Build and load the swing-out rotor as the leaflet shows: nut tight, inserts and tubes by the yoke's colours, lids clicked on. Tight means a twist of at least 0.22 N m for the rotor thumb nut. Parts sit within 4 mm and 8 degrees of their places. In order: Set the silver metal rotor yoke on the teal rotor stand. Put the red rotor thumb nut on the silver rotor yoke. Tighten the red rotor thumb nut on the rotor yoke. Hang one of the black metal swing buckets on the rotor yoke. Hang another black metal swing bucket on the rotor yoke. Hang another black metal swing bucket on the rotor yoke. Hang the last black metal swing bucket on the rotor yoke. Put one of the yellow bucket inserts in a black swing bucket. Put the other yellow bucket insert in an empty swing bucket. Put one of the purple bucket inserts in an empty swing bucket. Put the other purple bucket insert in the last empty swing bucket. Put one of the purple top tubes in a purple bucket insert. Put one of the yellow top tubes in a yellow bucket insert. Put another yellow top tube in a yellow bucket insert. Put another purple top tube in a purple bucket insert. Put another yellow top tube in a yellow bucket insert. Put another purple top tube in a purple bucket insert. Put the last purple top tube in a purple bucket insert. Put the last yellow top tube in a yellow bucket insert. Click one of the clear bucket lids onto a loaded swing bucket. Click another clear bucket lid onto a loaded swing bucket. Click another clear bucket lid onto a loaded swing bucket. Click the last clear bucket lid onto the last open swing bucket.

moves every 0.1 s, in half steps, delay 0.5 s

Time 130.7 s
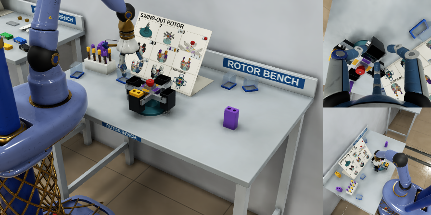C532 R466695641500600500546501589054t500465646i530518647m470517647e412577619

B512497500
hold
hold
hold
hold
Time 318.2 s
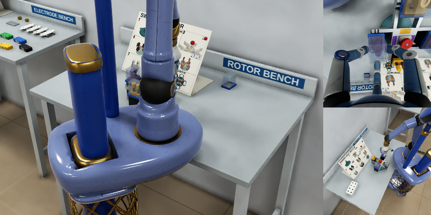C532 R505690612500600506463494593041t500470646i526515646m477514646e497572548

hold
R502496498
R502492500
R500492502498502500500
R499492504
R498494502498500500500
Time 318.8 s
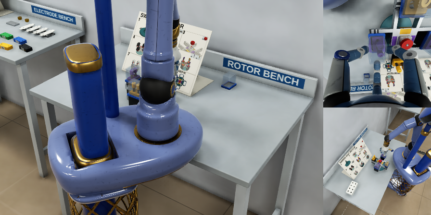C532 R505691612499600506463494593041t500470646i525515646m476514646e498572549

R500498500
hold
hold
hold
R500502498
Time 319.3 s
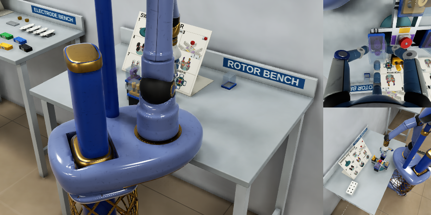C532 R505689612499600505464495593041t500470646i525515646m477513646e497572548

R500504498
R500506500t501516494i481486491
R500506500
R500506500
R500508500
hold
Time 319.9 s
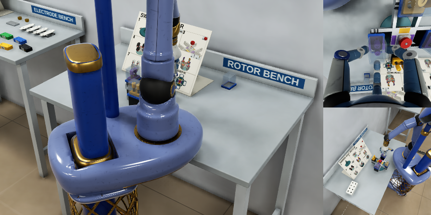C532 R505690612499600505464495593041t500470646i525515646m477513646e498572549

hold
hold
hold
R500500502
R500502502
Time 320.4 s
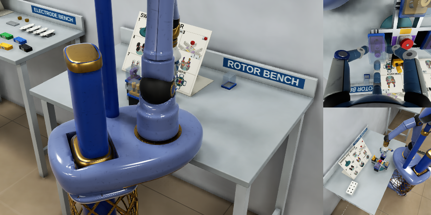C532 R505691612499600505464495593041t500470646i526514646m477514646e498573550

R500504500t501516494m517490493
R500506500
R500506500
R500504500
hold
hold
